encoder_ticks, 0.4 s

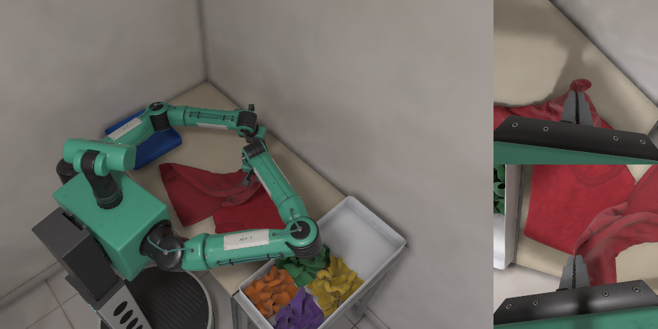R joints 117 52 -110 118 -85 79 -138, 539 -236 251, 20 1 -98, -37 92 -7, 2. L joints 87 1 -80 69 60 -92 87, 717 -79 212, 39 6 -92, 36 -93 9, 3. Torso joints 633. Base. Camera -226 -774 1543, 48 38 -79, 62 -78 0
3384,2641,802,3395,1082,2945,475,2,3034,2063,1142,2838,2733,999,3038,3,633,0,0,2048

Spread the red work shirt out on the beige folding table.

3410,2580,829,3395,1095,2960,477,2,3050,2173,1184,2963,2767,957,3144,0,633,0,0,2048
